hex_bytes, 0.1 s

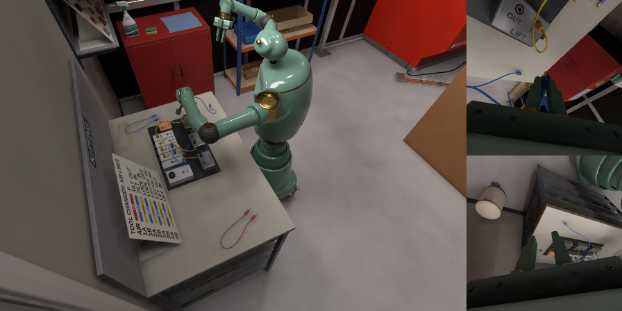R -84 866 1581, -23 90 -37, 86 1 -52, 26. L -259 983 1118, -11 76 64, -73 -50 46, 12. Base. Camera 2020, 0 80 60, 100 0 0

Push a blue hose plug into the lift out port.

800800800800800800C258C37DC81B84F7D868DFFF800800800
